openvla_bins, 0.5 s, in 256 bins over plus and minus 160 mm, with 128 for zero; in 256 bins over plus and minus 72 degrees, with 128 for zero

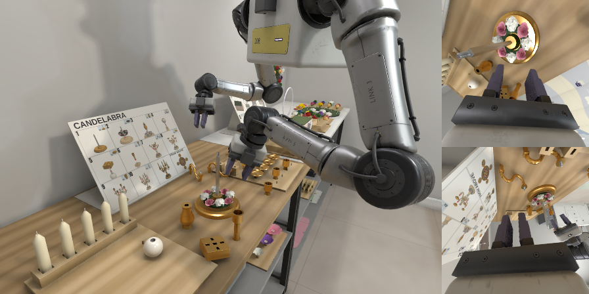R -83 -91 1034, -12 96 -25, 98 8 -17, 15. L 46 71 771, -36 81 46, 93 32 16, 42. Base. Camera 473, 2 -94 -34

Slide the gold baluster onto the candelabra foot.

128 128 128 128 128 128 40 108 136 86 158 120 122 114 128 128 128
